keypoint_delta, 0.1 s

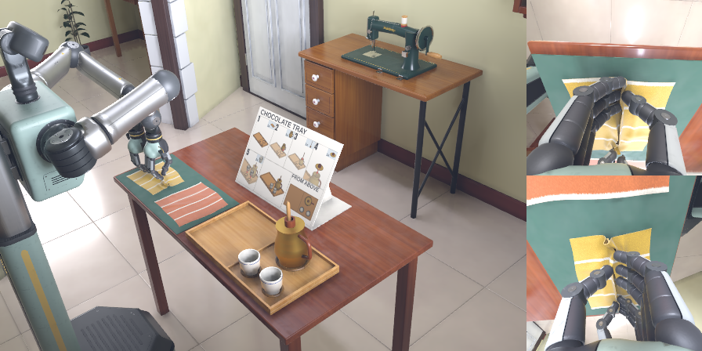R -476 1071 1764, -3 100 1, -82 -1 -57, 2, tips 0 -11 145, 23 8 146, 0 9 147, -23 8 147. L -561 1104 1863, 0 100 -1, 82 0 57, 0, tips 0 20 143, 23 6 144, 0 3 145, -23 6 144. Base. Camera 1883, -4 53 84, 100 8 0

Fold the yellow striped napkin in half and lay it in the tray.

R500500503501500508493500502t500498500i500503500m500502500r500503500 L500504500499499500499499500t500497499i500500500m500503499r500500500 B500500500
